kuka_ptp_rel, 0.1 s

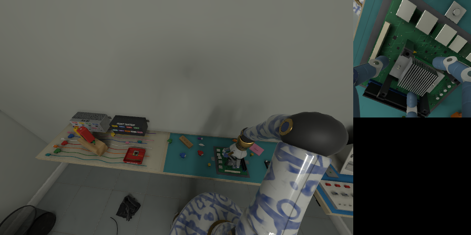R joints 3 33 6 116 -7 32 -11, 469 12 39, -2 0 -100, 95 32 -2, 74, tips 0 -48 147, 38 22 147, -38 22 147. Torso joints 579. Base. Head 25 45. Camera 14 185 754, 64 30 -71, 42 -91 0

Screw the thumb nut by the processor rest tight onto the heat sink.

PTP_REL {A1 0.01, A2 -0.10, A3 0.02, A4 0.00, A5 0.01, A6 0.08, A7 0.00}
GRIP(71.5)
